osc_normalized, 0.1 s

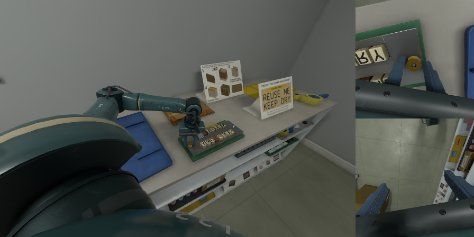R 306 -329 1148, 0 0 -100, 0 100 0, 110. L 412 287 914, 0 0 -100, -73 69 0, 36. Base. Head 44 38. Camera 91 60 1369, 57 55 -61, 70 -72 0

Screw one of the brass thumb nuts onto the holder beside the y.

[0.000, 0.000, 0.000, 0.000, 0.000, 0.000, -1.00, -0.001, 0.000, 0.005, 0.000, 0.002, 0.338, 0.35, 0.000, 0.000, 0.000, 0.000, 0.000]
